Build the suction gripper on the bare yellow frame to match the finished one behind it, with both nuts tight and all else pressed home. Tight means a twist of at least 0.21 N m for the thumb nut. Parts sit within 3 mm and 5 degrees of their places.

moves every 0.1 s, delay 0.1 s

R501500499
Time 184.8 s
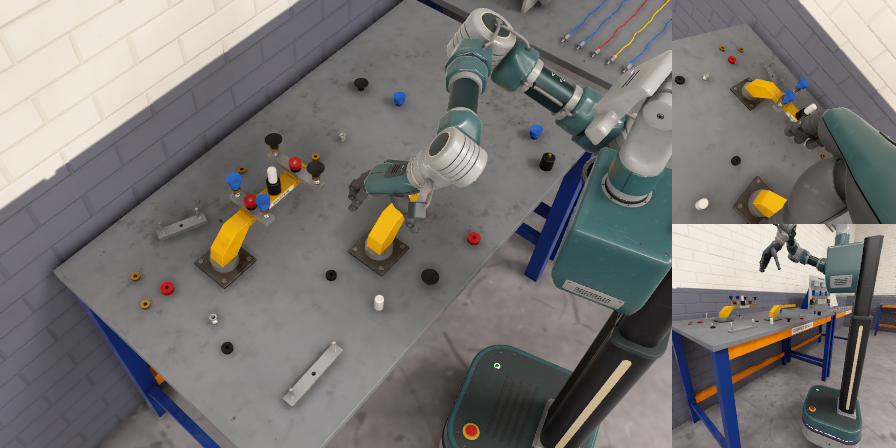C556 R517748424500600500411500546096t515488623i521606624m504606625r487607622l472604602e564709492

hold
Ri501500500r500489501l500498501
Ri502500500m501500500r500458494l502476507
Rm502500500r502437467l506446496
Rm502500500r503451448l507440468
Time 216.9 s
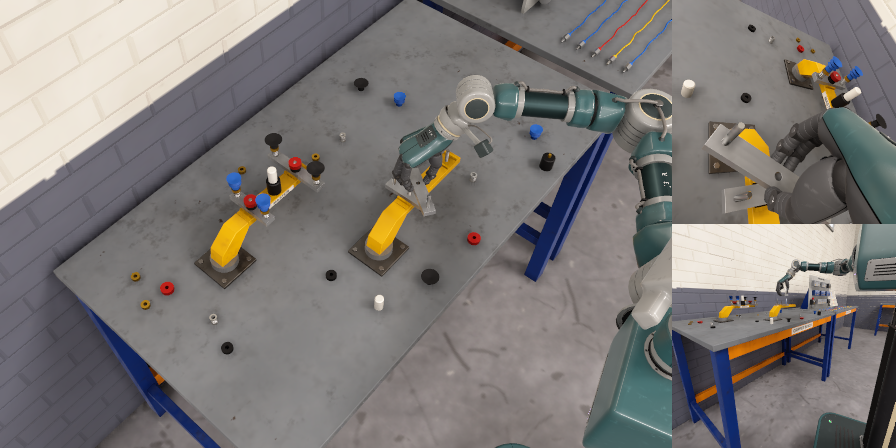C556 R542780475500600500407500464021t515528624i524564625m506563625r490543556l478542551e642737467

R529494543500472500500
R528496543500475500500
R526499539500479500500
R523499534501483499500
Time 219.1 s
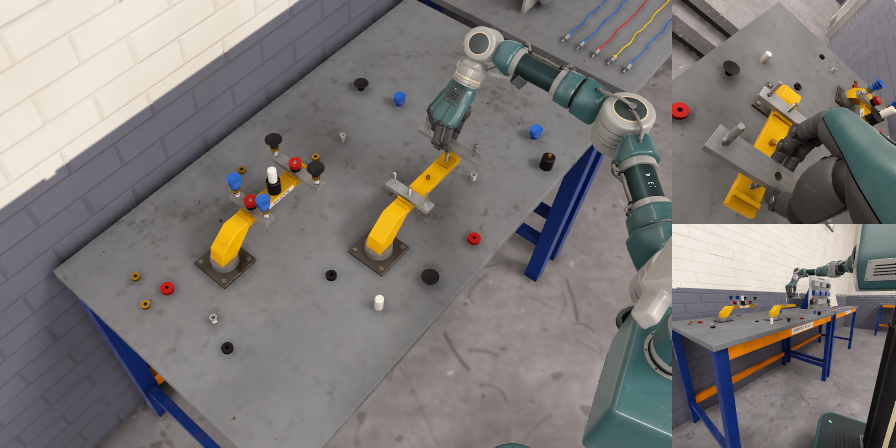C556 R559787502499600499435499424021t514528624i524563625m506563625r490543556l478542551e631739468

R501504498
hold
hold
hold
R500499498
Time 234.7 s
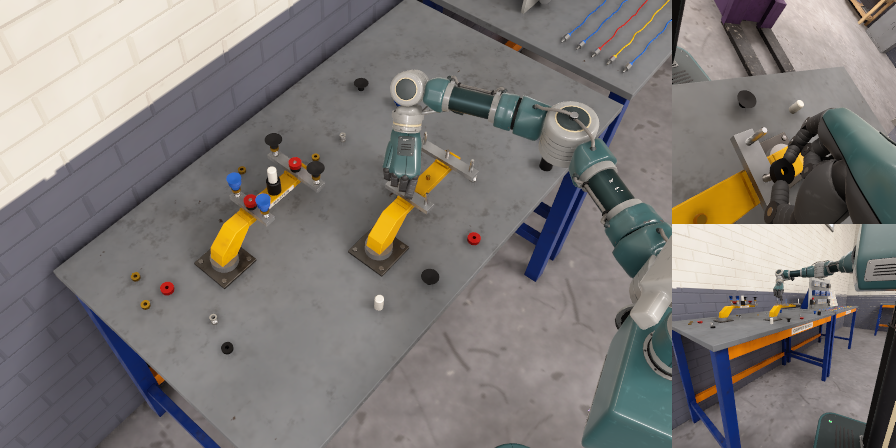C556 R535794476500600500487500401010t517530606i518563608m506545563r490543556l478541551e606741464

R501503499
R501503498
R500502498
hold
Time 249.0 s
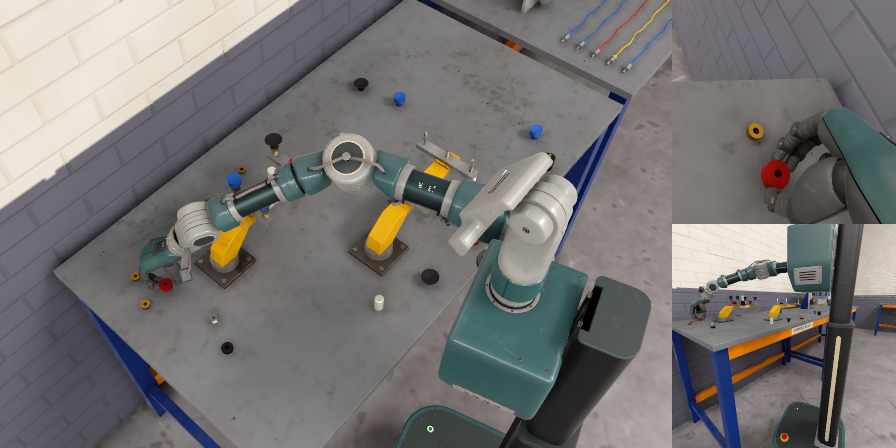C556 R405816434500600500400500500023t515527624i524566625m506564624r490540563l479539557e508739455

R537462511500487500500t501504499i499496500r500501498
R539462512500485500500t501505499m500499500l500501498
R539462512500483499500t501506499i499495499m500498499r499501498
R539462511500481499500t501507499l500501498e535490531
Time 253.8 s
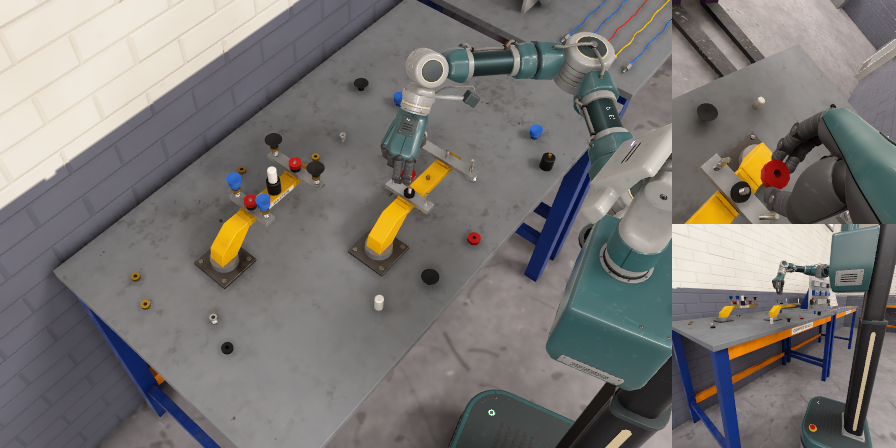C556 R535780475499600500461499408021t516528624i523566625m506563624r490543557l478541551e622737507

hold
R500500498
R500500498500500500500
R500501499
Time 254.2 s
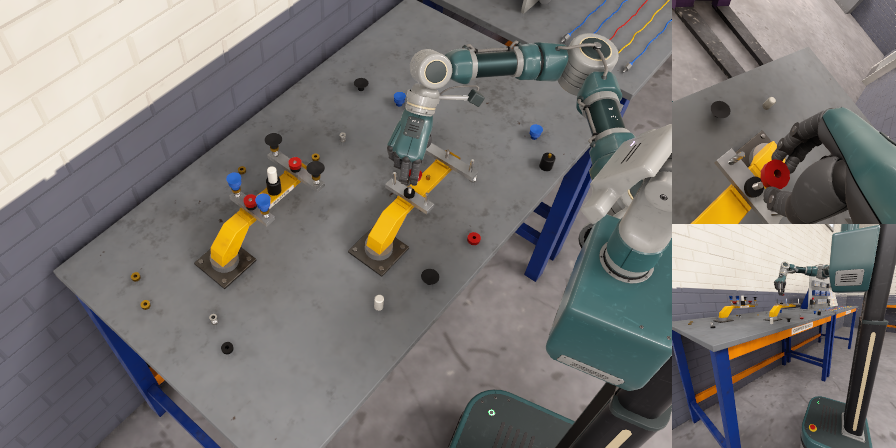C556 R537781476500600500462500407021t516528624i523566625m506563624r490543557l478541551e623737507

R499505499500500498500t500508498m500499500
R497511500499500497500e494500500
R496515500499500496500e491499499
R496515500499500496500e490501499
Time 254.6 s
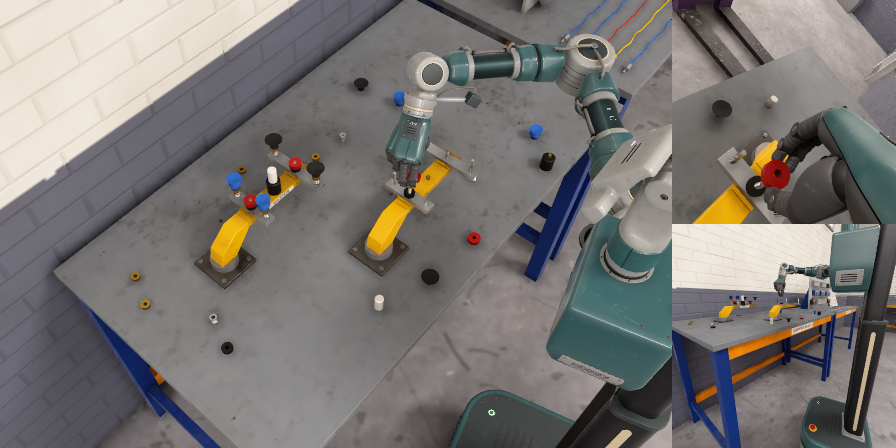C556 R536784476503600499462500407021t515528624i523566625m506563625r490543557l478541551e620737507

R497511499499500497500e493506500
R499507499500500498500e494503500
R500504499
hold
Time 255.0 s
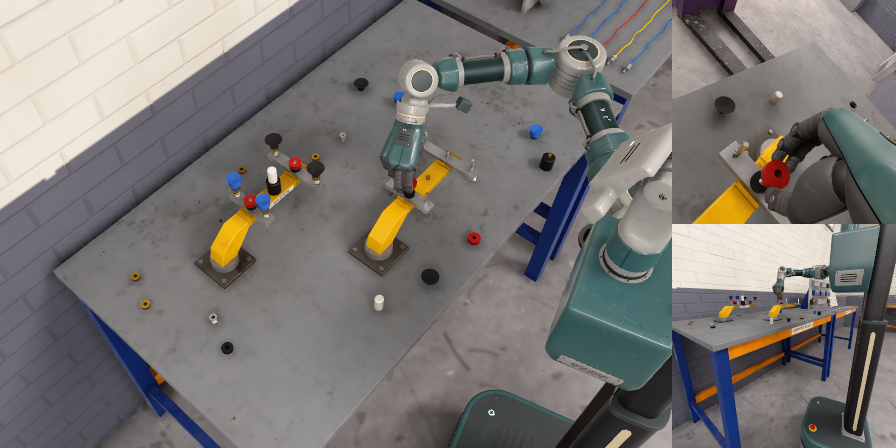C556 R535788476507600498462501407021t515528624i523566625m506563625r490543557l478541551e618738507

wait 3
R500500498
hold
hold
R500499499
hold
hold
R501500498
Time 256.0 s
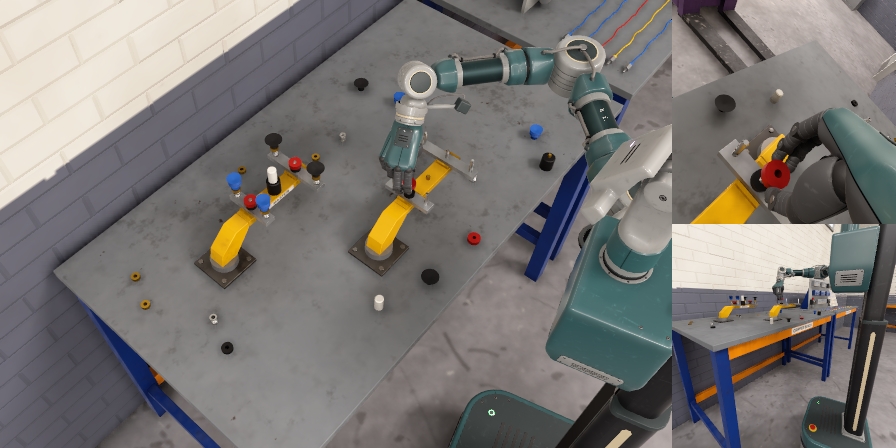C556 R535789476507600498462501407021t515528624i523566625m506563625r490543557l478541551e617738507

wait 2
R501500499
R501501499
R501503499t502507498m500498499
R501503498
R500503498
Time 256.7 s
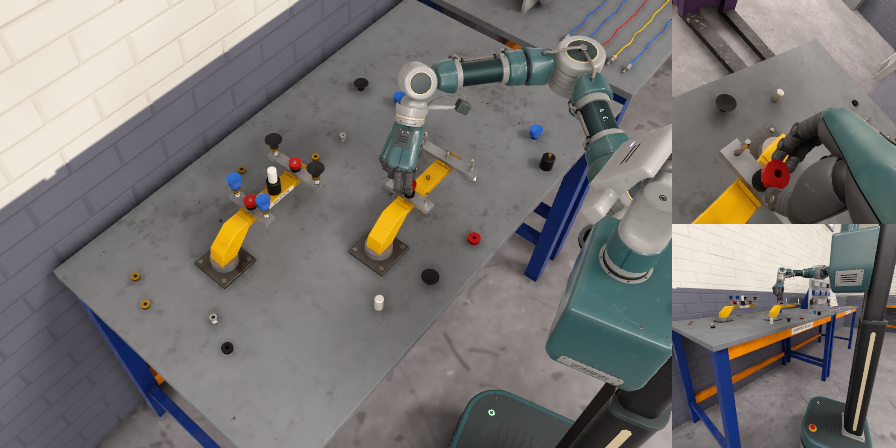C556 R535790476507600498462501407021t515528624i523566625m506563624r490543557l478541551e618738507

hold
hold
hold
R500502498
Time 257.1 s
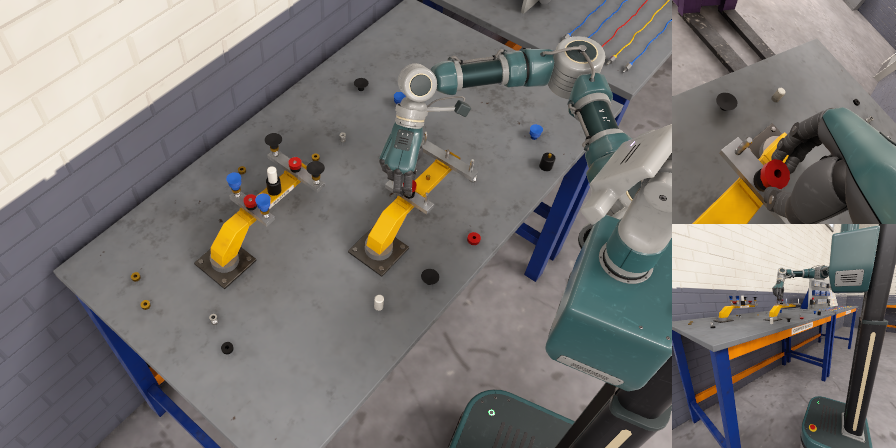C556 R535791476507600498462501407021t516528624i523565625m506563624r490543557l478541551e617738507

R500505498
R501505499
R501503499
R500501498
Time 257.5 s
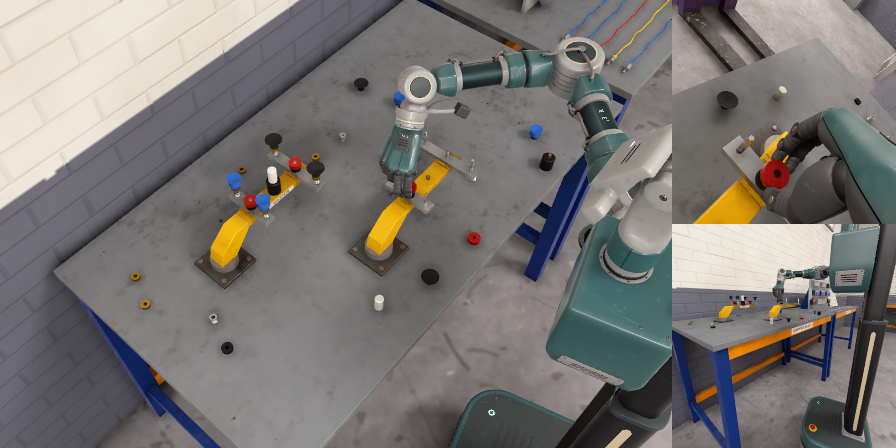C556 R535792476507600498462501407021t516527624i523565625m506562624r490543557l478541551e617739507

hold
hold
R502500499502522504500t500510498m500499500
R503500500503543507500t500515496i499492498m500497499
R505499499503549506500t501517496m500496499r500500499
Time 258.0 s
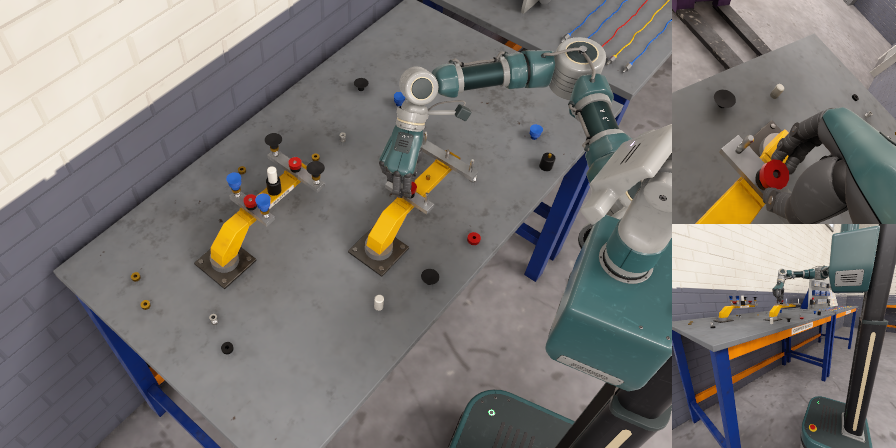C556 R535793477504600499444502417021t515527624i523565625m506562624r490543557l478541551e627739507

R503500499501545503500t502515496i499491498m500495498e531496497
R501500498500534501500t504513497m500493498r500501499
R500499498500517501500
R500500498500505500500
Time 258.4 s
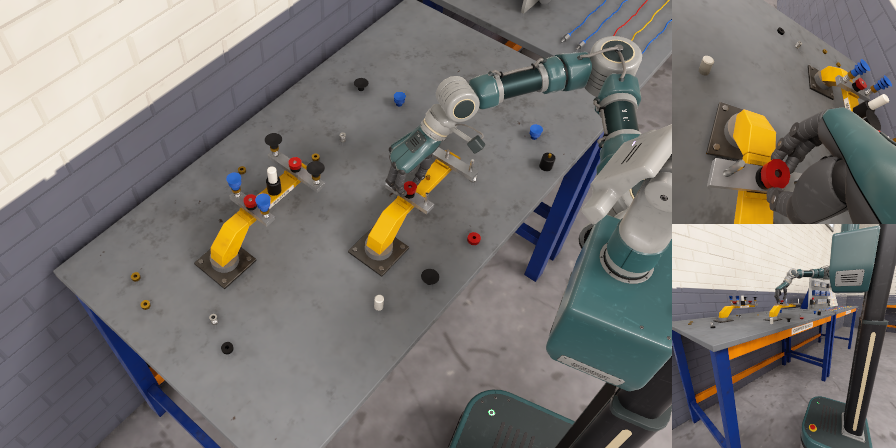C556 R536793477500600500408500460020t513528624i524565625m506562625r490543556l478541551e636738506

Rt505515496
hold
Rt502508498i499496499m500498499
R501500498500499500500t499500500i500499500m500500501
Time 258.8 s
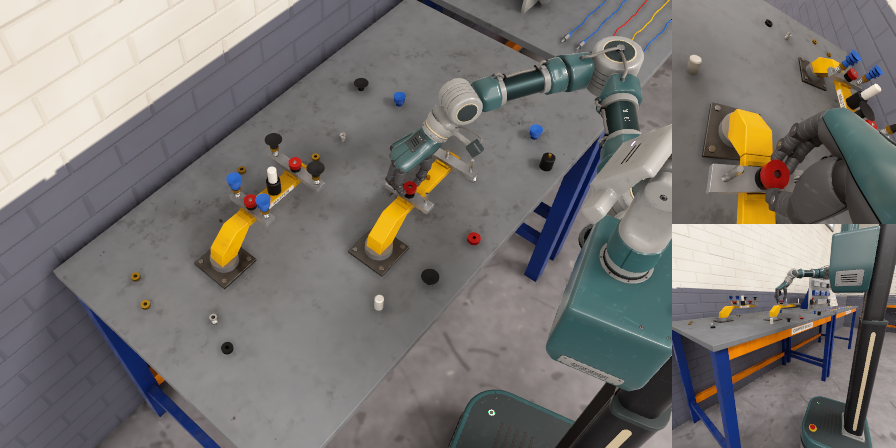C556 R535793477500600500408500462020t514528624i524565625m506562625r490543556l478541551e636738506

Rt500499500i500501500m500501500
R501500498t500499500i500502500m500502500
R499499497t500498500i500502500
R496496495t501498500i500503500m500503500
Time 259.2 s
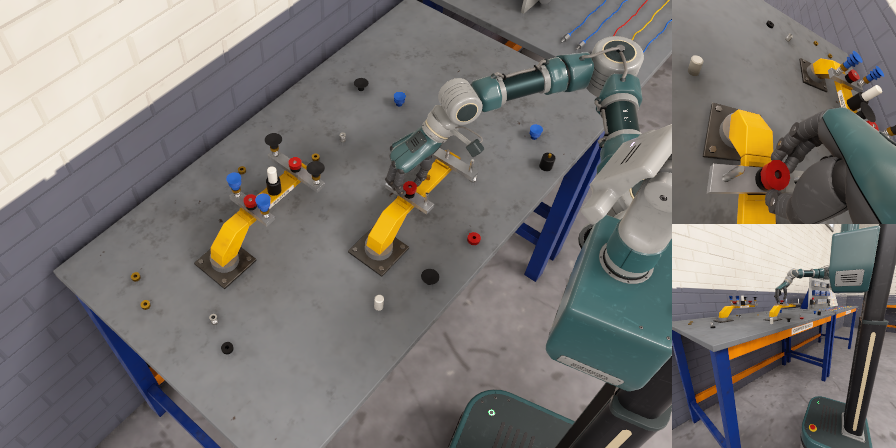C556 R536793477500600500408500461024t513526624i524567626m506564625r490543556l478541551e636738506

R494495491t501495500i500505500m500507500r500498503l500500502
R495496486t503496500m500507500r500499503l501498505
R494498484500501500500r500498507l500499504
R490498484t505504499r500499505l500500502
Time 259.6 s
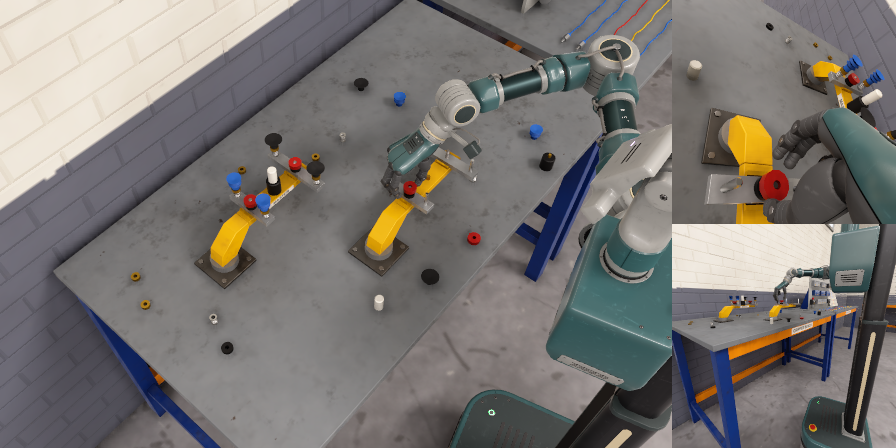C556 R534792473500600500408500461042t512514625i524572626m506571625r490542559l478540555e632737507

R484499489t505509499r500500503l500500502
R479499495t503512499r500500502
R480499502t498515499r500500502
R486499510t494512499l501500502
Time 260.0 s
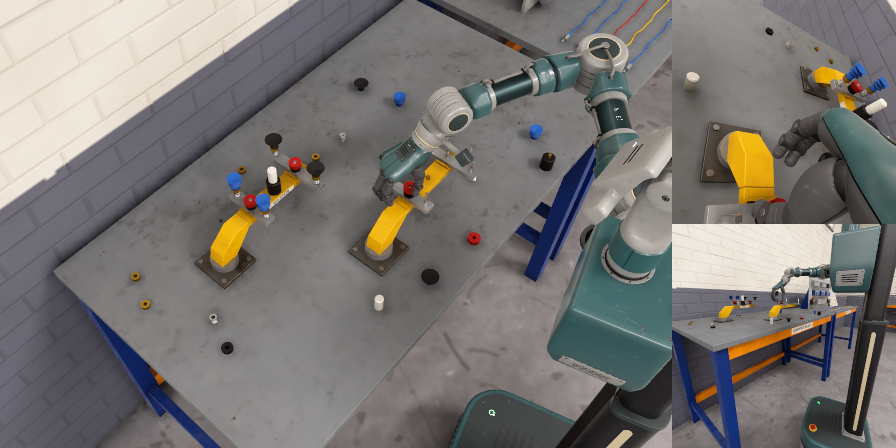C556 R528791470501600500408500462042t522515624i524572626m506572625r490541564l478540557e626736507

R497500514t494505500r500499501
R508499514t497498500r500499501
R514499512l500499501
R517500507t500494501
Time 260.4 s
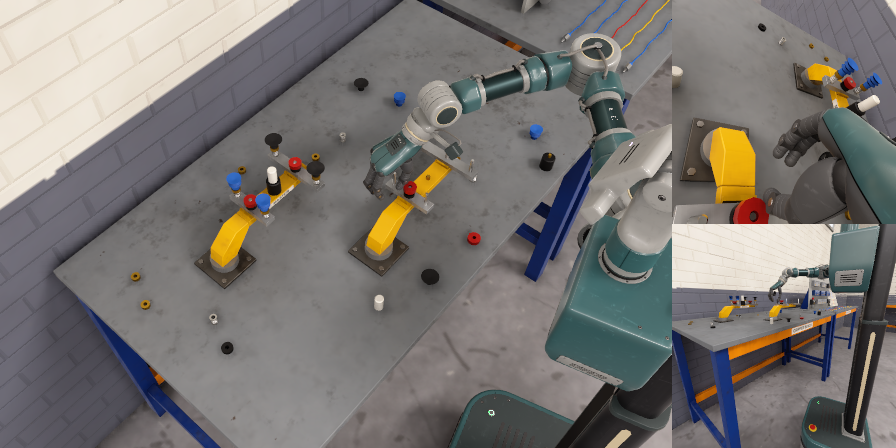C556 R526791475500600500408500462030t515527624i524572626m506572625r490540566l479540559e626737507

R517500500t501491502
R516501493t503489502
R512501486t505490502
R506501482t508494501
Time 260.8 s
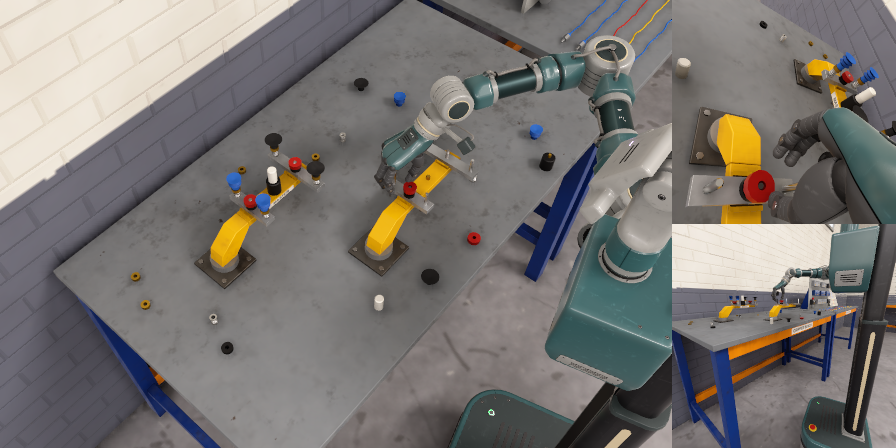C556 R533791477500600500408500462037t510520624i524572626m506572625r490540566l478539559e634738507

R498500482t508499501
R490500485t507503500e488495501
R484500490t504507500e484494501
R480500495t500509499e479496500
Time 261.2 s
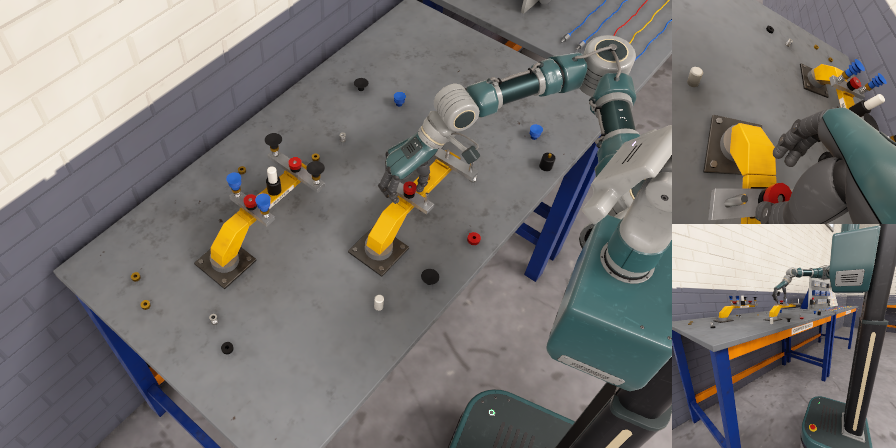C556 R531792471500600500408500462044t520512625i524572626m506572625r490540566l478539559e629737507

R481499502t496512499e484498500
R486499509t494511499
R497500514t492505499
R508500514t496500500
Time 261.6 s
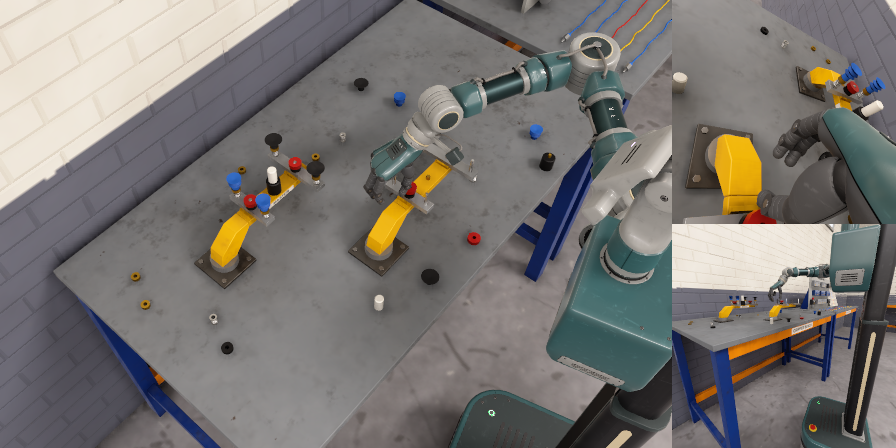C556 R524792473500600500408500462033t518524624i524572626m506572625r490540566l478539559e624736507

R514499511t498497500
R517499506
R517500500t501492501
R516501493t503490502
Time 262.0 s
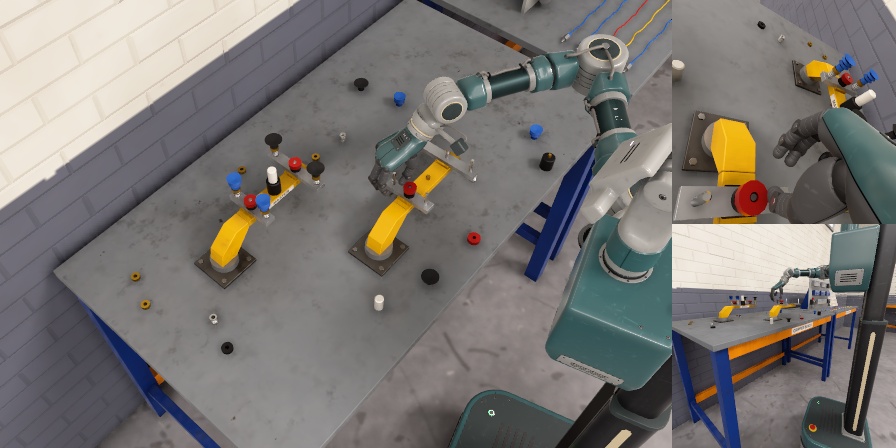C556 R529791478500600500408499462028t512528623i524572626m506572625r490540566l478539559e631738507

R512501486t505490502
R506500482t507494501
R498500482t508499500
R490500484t506503500
